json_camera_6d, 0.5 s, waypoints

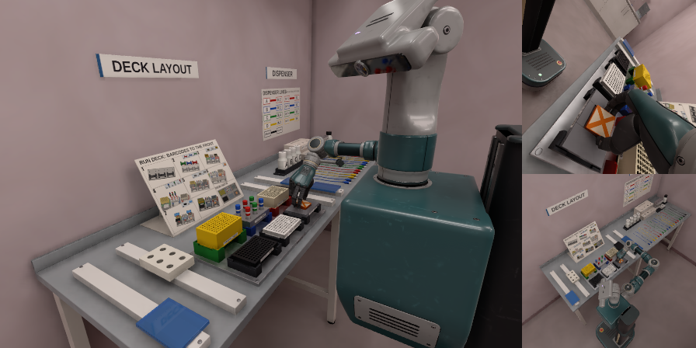R 152 106 1044, -16 91 38, -53 25 -81, 47, tips 15 13 124, 23 75 126, 6 75 125, -10 43 56, -22 42 51. Base. Camera 489, -4 -95 -30
{"arm": {"position": [0.152, 0.106, 1.044], "rotation": [0.837, 0.325, -0.441, -0.525, 0.248, -0.814], "gripper": 0.047, "thumb": [0.015, 0.013, 0.124], "index": [0.023, 0.075, 0.126], "middle": [0.006, 0.075, 0.125], "ring": [-0.010, 0.043, 0.056], "little": [-0.022, 0.042, 0.051]}, "base": [0.000, 0.000, 0.000]}

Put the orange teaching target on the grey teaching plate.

{"arm": {"position": [0.155, 0.109, 1.043], "rotation": [0.844, 0.271, -0.463, -0.527, 0.261, -0.808], "gripper": 0.032, "thumb": [0.016, 0.032, 0.121], "index": [0.023, 0.067, 0.124], "middle": [0.006, 0.066, 0.123], "ring": [-0.011, 0.043, 0.056], "little": [-0.022, 0.042, 0.050]}, "base": [0.000, 0.000, 0.000]}
